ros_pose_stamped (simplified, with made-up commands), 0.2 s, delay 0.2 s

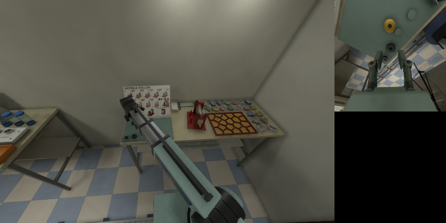R 597 378 117, 0 -1 -100, -78 -63 0, 40. Base. Camera 37 165 791, 72 -5 -69, -6 -100 0
pose: {position: {x: 0.5972, y: 0.3783, z: 0.1171}, orientation: {x: 0.903, y: -0.430, z: 0.003, w: 0.003}}
gripper: {position: 0.0405}
base: {forward: 0.0000, left: 0.0000, turn_left: 0.000}

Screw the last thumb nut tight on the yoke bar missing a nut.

pose: {position: {x: 0.5687, y: 0.4540, z: 0.0754}, orientation: {x: 0.965, y: -0.262, z: 0.002, w: 0.000}}
